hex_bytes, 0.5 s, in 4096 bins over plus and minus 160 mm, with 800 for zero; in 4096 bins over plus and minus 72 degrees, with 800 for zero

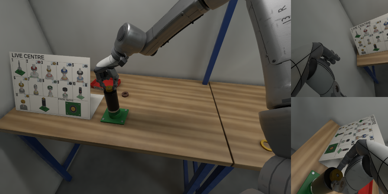R -158 367 478, 0 100 -1, -98 0 19, 15, tips 15 28 134, 16 69 135, 7 49 67, -11 47 60. L -629 56 117, 0 100 0, 34 0 -94, 104, tips 9 10 133, 25 -112 135, 7 -113 135, -11 -113 131. Base. Head -20 41. Camera 557, 0 66 75, 100 0 0

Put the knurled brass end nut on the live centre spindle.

7E97F17F67FD7FCA6FFFF80C7FD8008038278128008008008008008007F98028028008008000008008008008008008008008008008008008008027FF801800800
